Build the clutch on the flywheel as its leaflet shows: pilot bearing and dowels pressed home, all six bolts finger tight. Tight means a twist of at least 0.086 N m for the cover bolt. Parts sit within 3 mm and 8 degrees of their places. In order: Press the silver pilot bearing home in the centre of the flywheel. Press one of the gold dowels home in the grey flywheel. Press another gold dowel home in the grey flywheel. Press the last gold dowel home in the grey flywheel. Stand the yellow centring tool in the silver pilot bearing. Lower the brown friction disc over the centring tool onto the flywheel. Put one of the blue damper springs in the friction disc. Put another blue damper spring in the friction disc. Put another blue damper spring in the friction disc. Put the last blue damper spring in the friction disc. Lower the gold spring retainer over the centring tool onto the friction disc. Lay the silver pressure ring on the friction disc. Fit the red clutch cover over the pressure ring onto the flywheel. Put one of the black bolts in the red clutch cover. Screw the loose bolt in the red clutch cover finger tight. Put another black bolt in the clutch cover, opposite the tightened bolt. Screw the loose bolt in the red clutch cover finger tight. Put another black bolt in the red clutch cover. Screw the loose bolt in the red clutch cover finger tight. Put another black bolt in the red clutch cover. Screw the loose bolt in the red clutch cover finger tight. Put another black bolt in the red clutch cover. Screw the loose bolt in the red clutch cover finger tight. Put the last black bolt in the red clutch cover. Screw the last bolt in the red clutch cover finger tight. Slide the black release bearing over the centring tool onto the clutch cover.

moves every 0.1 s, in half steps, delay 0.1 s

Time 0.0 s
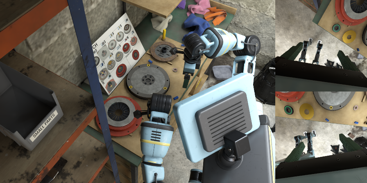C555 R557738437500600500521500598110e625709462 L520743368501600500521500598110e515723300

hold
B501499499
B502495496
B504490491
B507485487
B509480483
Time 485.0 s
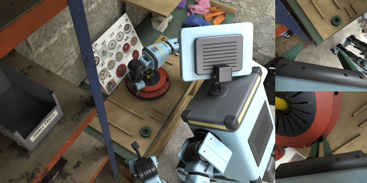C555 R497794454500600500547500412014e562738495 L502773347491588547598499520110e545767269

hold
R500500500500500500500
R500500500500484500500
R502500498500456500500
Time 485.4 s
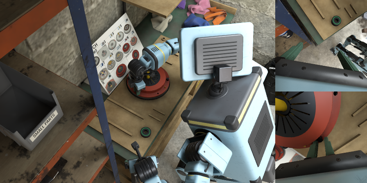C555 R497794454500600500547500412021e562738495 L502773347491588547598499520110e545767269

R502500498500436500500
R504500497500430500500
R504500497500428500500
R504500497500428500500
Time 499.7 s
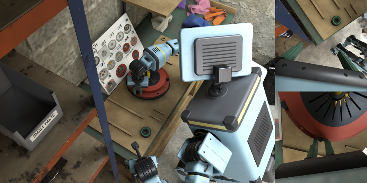C555 R498794452500600500600500497021e562741496 L502773347491588547598499520110e544767269

hold
hold
R500500500500516500500
R498500500500544500500
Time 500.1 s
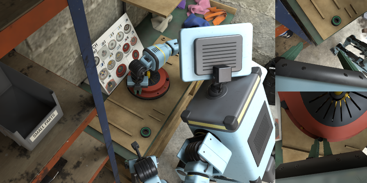C555 R498794452500600500600500497014e562741496 L502773347491588547598499520110e544767269

R498500500500564500500
R498500500500572500500
R498500500500572500500
R498500502500572500500
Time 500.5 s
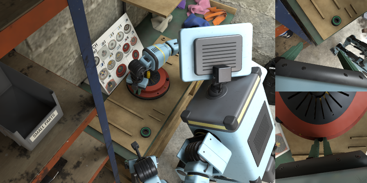C555 R498794453500600500591500458014e562740496 L502773347491588547598499520110e544767269

R498500502500572500500
R498498502500570500500
R500498502500552500500
R502498500500526500500
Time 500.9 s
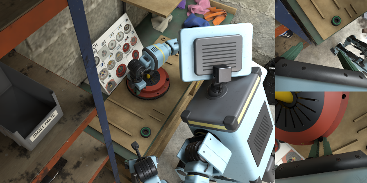C555 R497794453500600500557500418014e562739495 L502773347491588547598499520110e544767269

R502498500502508500514
R502498500502500500507
hold
R500500500
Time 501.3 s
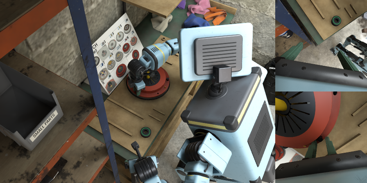C555 R497794454500600500547500412027e562739495 L502773347491588547598499520110e544767269

hold
hold
R500500498498484500500
R502502498500456500500
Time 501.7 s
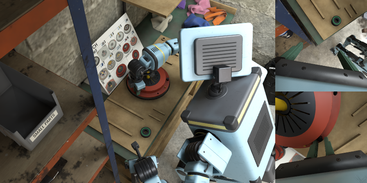C555 R497794453500600500551500414021e562739495 L502773347491588547598499520110e544767269

R504502497500438500500e500498500
R504500497500430500500
R504498497500428500500
R504500499500428500500
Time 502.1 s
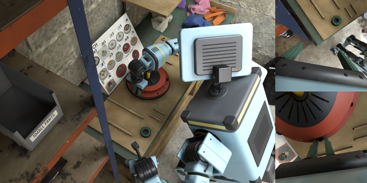C555 R498794453500600500582500443021e562739495 L502773347491588547598499520110e544767269

R504500499500430500500
R504500499500430500500
R504502499500446500500
R502502500500474500500
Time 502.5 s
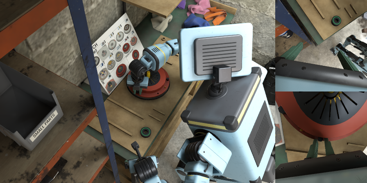C555 R498794452500600500600500491021e562741496 L502773347491588547598499520110e544767269

hold
hold
R500498500500500498479
hold
R500500500
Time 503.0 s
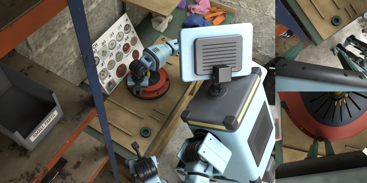C555 R499794452500600500600500497015e562741496 L502773347491588547598499520110e544767269

hold
R500500500500506500500
R498500500500530500500
R498500500500556500500
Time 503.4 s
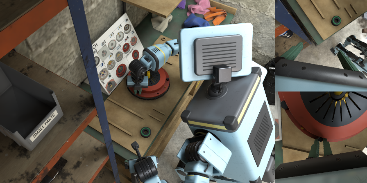C555 R498794452500600500600500496014e562741496 L502773347491588547598499520110e544767269

R496500501500570500500
R498500500500570500500
R498500502500572500500
R498500502500572500500
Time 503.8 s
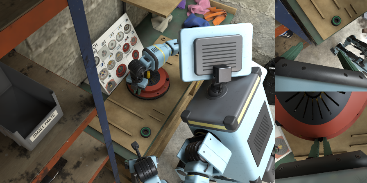C555 R497794453500600500587500451014e562740496 L502773347491588547598499520110e544767269

R498500502500570500500e502488498
R500500502500564500500e502486498
R502500502500540500500
R502500500500514500514
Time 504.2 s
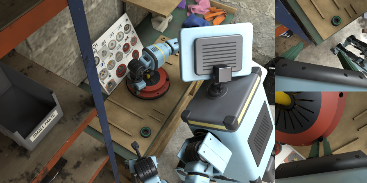C555 R497794454500600500553500415014e562738495 L502773347491588547598499520110e544767269

R504500499500502500507
hold
hold
R498500500500494500500
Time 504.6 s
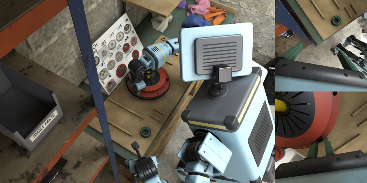C555 R497794454500600500547500412021e563738495 L502773347491588547598499520110e545767269

R500500498502470500500
R501500496502444500500
R503500495500432500500
R504500497500428500500
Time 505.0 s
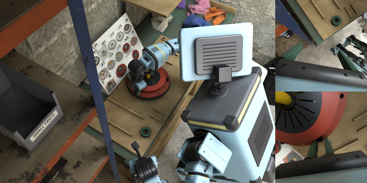C555 R497794453500600500569500428021e562739495 L502773347491588547598499520110e545767269

R504500499500428500500
R504500497500428500500
R504500499500430498500
R504502499500436498500
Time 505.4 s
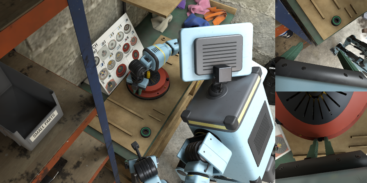C555 R498794452500600500594500467021e562740496 L502773347491588547598499520110e545767269

R502500500500460500500
hold
hold
R500500500500500500479
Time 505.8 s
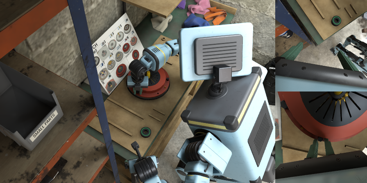C555 R498794452500600500600500497021e562741496 L502773347491588547598499520110e545767269

hold
hold
hold
R500500500500506500500
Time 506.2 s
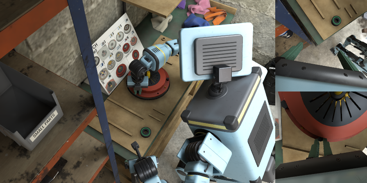C555 R498794452500600500600500497014e562741496 L502773347491588547598499520110e545767269

R500500500500530500500
R498500500500556500500
R498500500500568500500e499490496
R498500500500572500500e501486496
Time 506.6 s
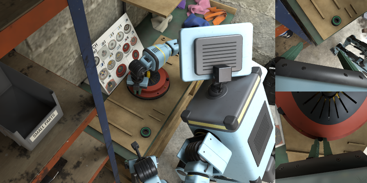C555 R498794452500600500597500476014e562741496 L502773347491588547598499520110e545767269

R498500502500574500500
R498500502500572500500
R498500502500570500500
R498500502500566500500
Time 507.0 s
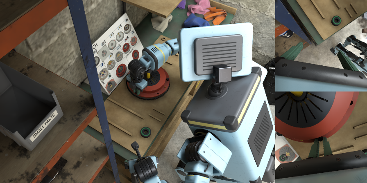C555 R497794453500600500572500431014e562739495 L502773347491588547598499520110e545767269

R500500502500542500500
hold
hold
R502500500500502500514
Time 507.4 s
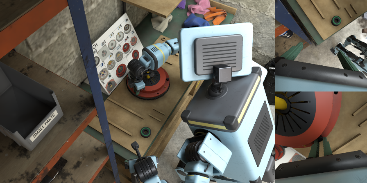C555 R497794454500600500548500412014e562738495 L502773347491588547598499520110e545767269

R502500500500500500507
R502500500500496500500
R502500498500472500500
R502500498500444500500
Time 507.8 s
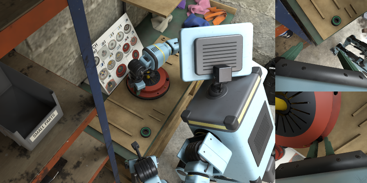C555 R497794454500600500548500412021e562738495 L502773347491588547598499520110e545767269

R504500497500430500500
R504500497500428500500
R504500497500428500500
R504500499500430500500
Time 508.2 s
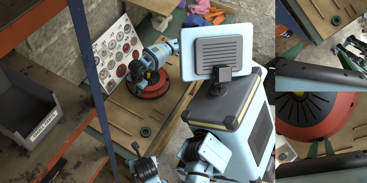C555 R498794453500600500582500443021e562740496 L502773347491588547598499520110e545767269

R504500499500430500500
R504500499500436500500
R502500500500460500500
hold
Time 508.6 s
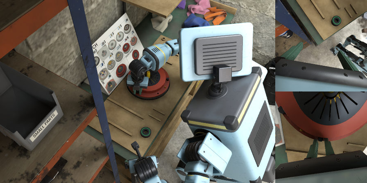C555 R498794452500600500600500490021e562742496 L502773347491588547598499520110e545767269

hold
hold
R502500500500500500479
hold
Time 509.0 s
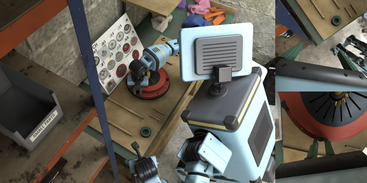C555 R498794452500600500600500497021e562742497 L502773347491588547598499520110e545767269

R500500500
hold
R500500500502516498500
R498500500500544498500e499488494
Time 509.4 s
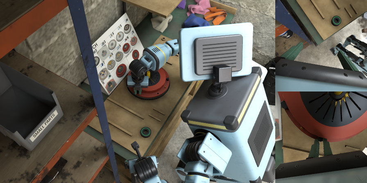C555 R498794452500600500600500496014e562742497 L502773347491588547598499520110e545767269

R496500501500564500500
R496500501500570500500
R496500503500572500500
R496500503500572500500
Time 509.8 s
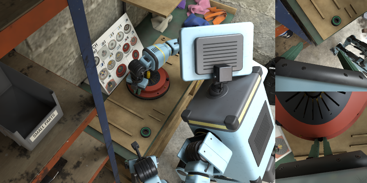C555 R497794453500600500587500452014e562740496 L502773347491588547598499520110e545766268

R496500503500570500500
R498500502500570500500
R498500502500552500500
R500500500500526500500
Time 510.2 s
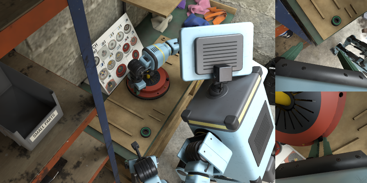C555 R497794454500600500553500415014e562739495 L502773347491588547598499520110e545766269

R502500500500508500515
R502500500500500500507
hold
hold
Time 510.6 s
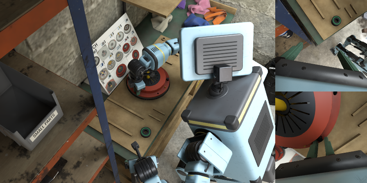C555 R497794454500600500547500412021e562739495 L502773347491588547598499520110e545766269

R500500500500484500500
R502500498500456500500
R503500495500436500500
R503500495500430500500
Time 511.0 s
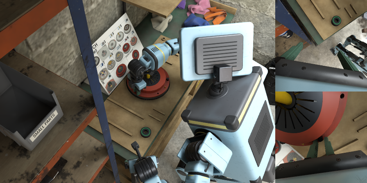C555 R497794453500600500564500424021e562739495 L502773347491588547598499520110e545766269

R504500497500428500500
R504500499500428500500
R504500499500430500500
R504500499500432500500
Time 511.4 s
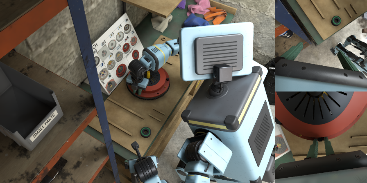C555 R498794452500600500596500473021e562741496 L502773347491588547598499520110e545766269

R504500499500448500500
R502500500500474500500
hold
hold
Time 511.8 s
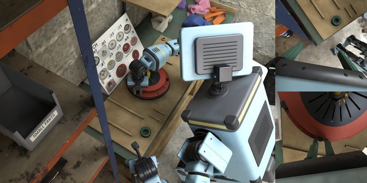C555 R499794452500600500600500497021e562742496 L502773347491588547598499520110e545766269

R500500500500500500479
hold
hold
hold
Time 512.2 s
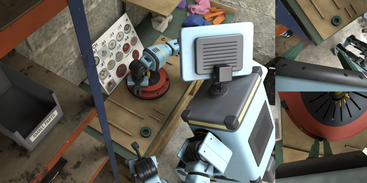C555 R498794452500600500600500497014e562742496 L502773347491588547598499520110e545766269

R500500500500506500500
R498500500500530500500e499490494
R496500501500556500500
R496500501500568500500
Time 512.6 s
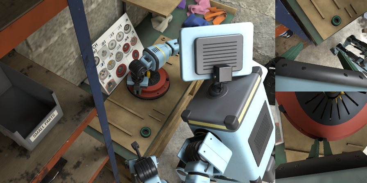C555 R498794452500600500598500482014e562741496 L502773347491588547598499520110e545766269

R496500501500572500500
R496500503500572500500
R496500503500572500500
R498500502500568500500
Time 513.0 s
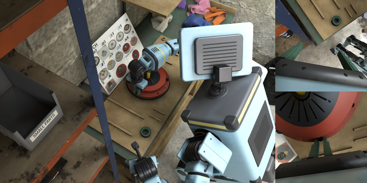C555 R497794453500600500576500435014e562740495 L502773347491588547598499520110e545767269

R498500502500564500500
R500500500500540500500
R502500500500514500514
R502500498500502500507
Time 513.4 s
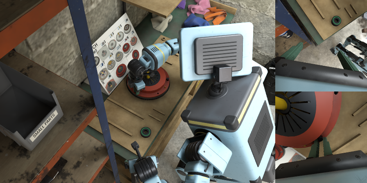C555 R497794454500600500547500412014e562739495 L502773347491588547598499520110e545767269

hold
hold
R500500500500494500500
R502500500500470500500
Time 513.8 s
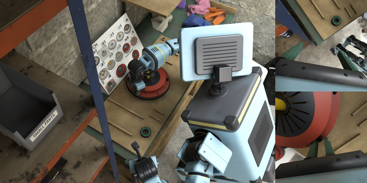C555 R497794453500600500547500412021e562739495 L502773347491588547598499520110e545767269

R504500499500444500500
R504500497500430500500
R504500497500428500500
R504500497500428500500e500498500
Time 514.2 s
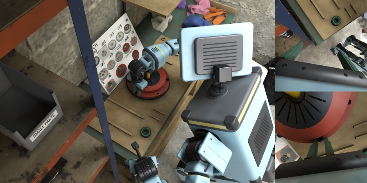C555 R498794453500600500582500443021e562740496 L502773347491588547598499520110e545767269

R504500499500430500500
R504500499500430500500
R504500499500436500500
R502500500500462500500
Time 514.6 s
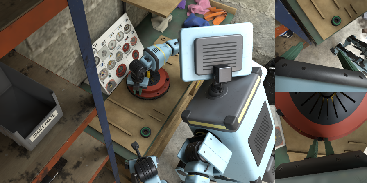C555 R498794452500600500599500485021e562740496 L502773347491588547598499520110e545767269

R500500500500486500500
R500500500
hold
R500500500500500498479
hold
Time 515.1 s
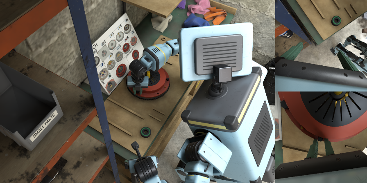C555 R498794452500600500600500497021e562741496 L502773347491588547598499520110e545767269

hold
hold
R500500500500506500500
R500500500500530500500
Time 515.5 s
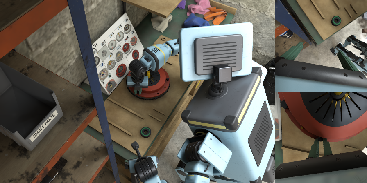C555 R498794452500600500600500497014e562741496 L502773347491588547598499520110e545767269

R498500500500556500500
R496500501500570500500
R496500501500572500500
R498500502500572500500
